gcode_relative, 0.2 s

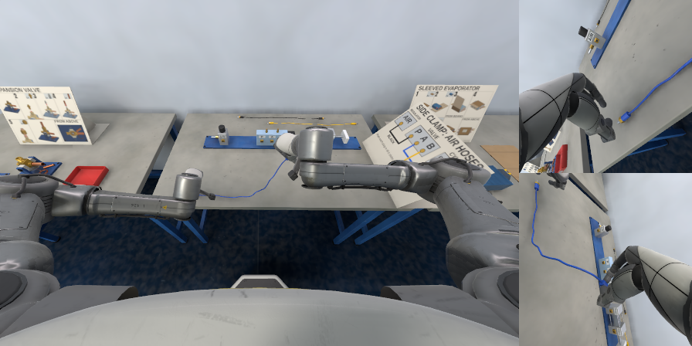R 557 -109 233, 30 -31 -90, 72 69 0, 0, tips 18 40 122, 19 64 123, 7 49 68, -11 47 60. L 531 292 62, 2 42 -91, -100 4 0, 14, tips 16 -29 122, 18 -72 124, 7 -47 80, -11 -43 71. Base. Head 0 53. Camera 130 1 714, 60 0 -80, 0 -100 0

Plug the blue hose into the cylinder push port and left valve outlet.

T2 G91 G1 X-0.4 Y-0.1 Z-10.9 A0.0 B0.0 C-0.7 S13.9
